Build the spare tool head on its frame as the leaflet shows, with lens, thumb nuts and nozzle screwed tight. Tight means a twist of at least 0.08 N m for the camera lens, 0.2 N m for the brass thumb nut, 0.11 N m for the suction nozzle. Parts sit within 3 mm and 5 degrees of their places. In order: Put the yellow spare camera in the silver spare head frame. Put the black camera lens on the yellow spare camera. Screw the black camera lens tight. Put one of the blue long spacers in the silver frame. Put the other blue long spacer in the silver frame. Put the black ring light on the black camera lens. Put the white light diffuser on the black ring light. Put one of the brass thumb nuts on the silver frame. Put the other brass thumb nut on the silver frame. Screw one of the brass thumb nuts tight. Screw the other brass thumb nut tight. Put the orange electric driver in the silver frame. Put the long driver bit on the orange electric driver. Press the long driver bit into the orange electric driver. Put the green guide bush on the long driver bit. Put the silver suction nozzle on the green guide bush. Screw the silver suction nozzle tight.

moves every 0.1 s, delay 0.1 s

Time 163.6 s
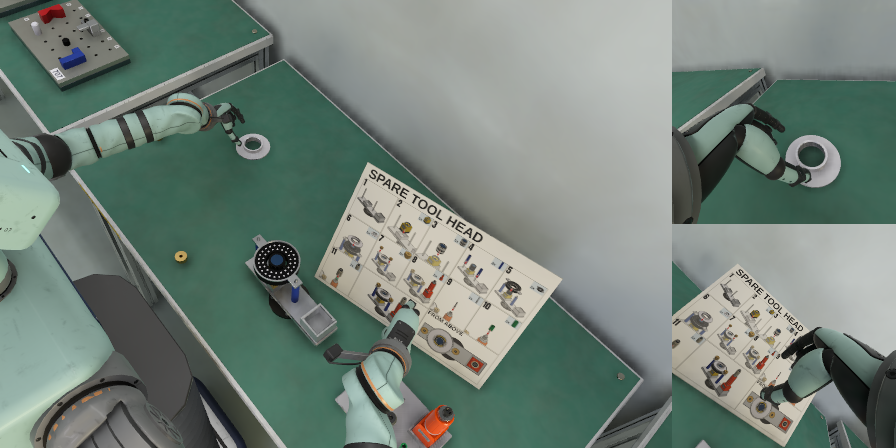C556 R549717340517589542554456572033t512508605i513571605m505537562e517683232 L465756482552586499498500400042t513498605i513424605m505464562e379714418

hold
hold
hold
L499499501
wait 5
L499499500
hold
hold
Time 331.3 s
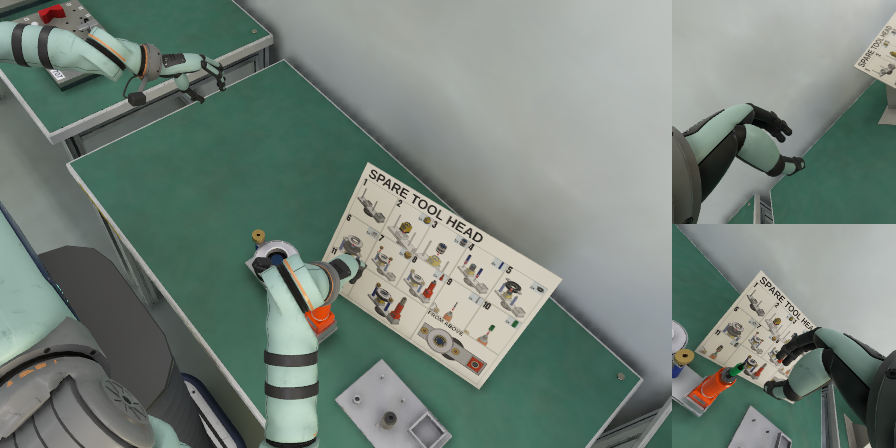C556 R522702348512599511573484567034t513516604i520562605m506563605e499693262 L457690447543589511421544457034t513484605i520438606m505438605e346655427

R524512461510495489500
R525520461507495493500e491474442
R525526462503495496500e494472454
R524531466499496501500
R522535470496496505500
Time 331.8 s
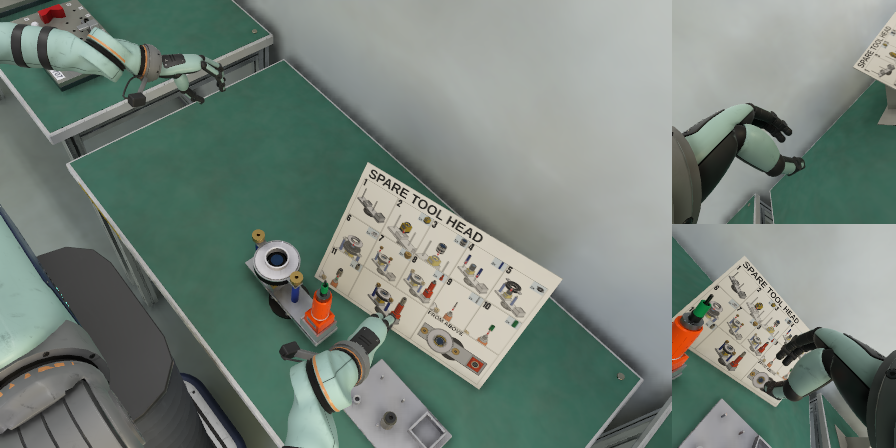C556 R536713328523594525563467570034t513516604i520562605m506563605e496681230 L457690446543589511421544457034t513484605i520438606m505438605e346655427

R521539474492496508500
R520540476489497509500
R518539477489498510500
R515537479489498509500
R512534484491498507500
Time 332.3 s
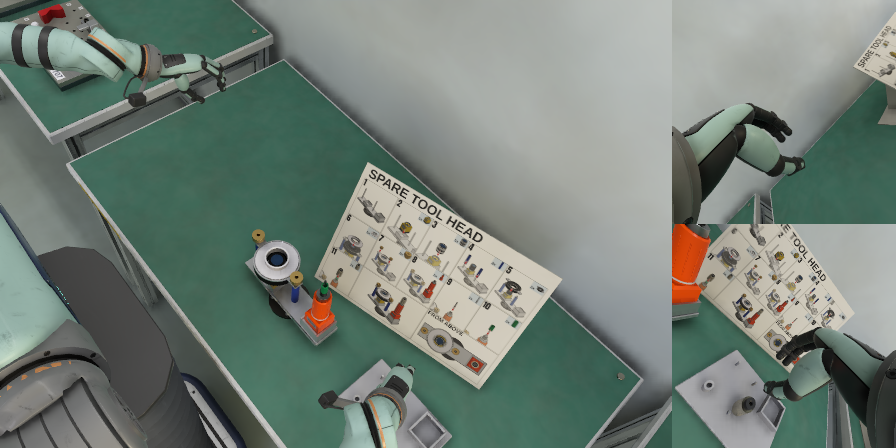C556 R547735315507599509562489578034t513516604i520562605m506563605e504670227 L457690446543589511421544457034t513484605i520438606m505438605e346655427

R509529488494498505500
R505521493496499503500
R501513497
R499505499
hold
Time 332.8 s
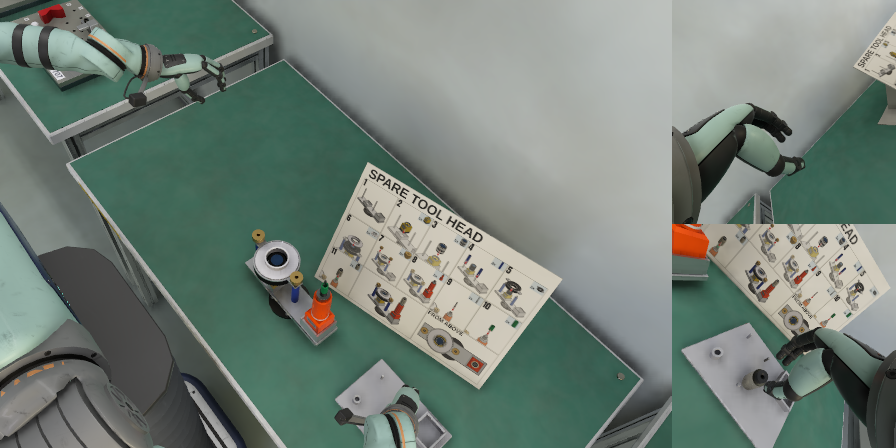C556 R551748310500600501560500580034t513516604i520562605m506563605e509670233 L457690446543589511421544457034t513484605i520438606m505438605e346655427

hold
hold
hold
hold
R499498500
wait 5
R499504500
R499510500
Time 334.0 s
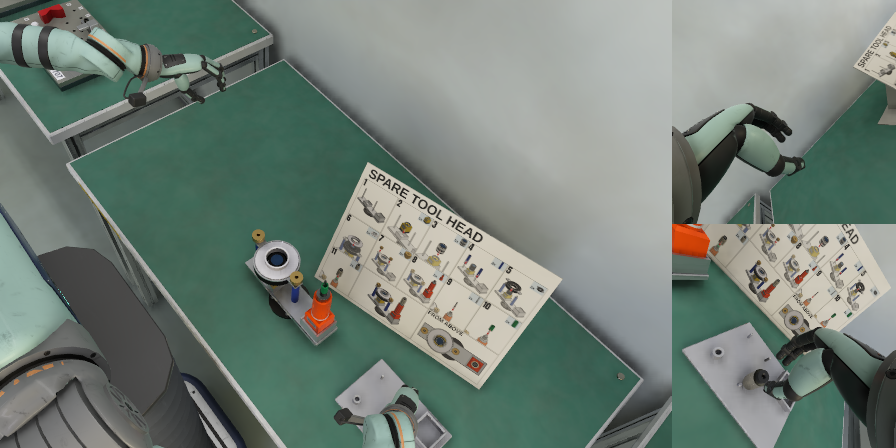C556 R551748310500600500560500580034t513516604i520562605m506563605e508670233 L457690446543589511421544457034t513484605i520438606m505438605e346655427

R499513500
R499515499
R499514499
R499512499
R499510500
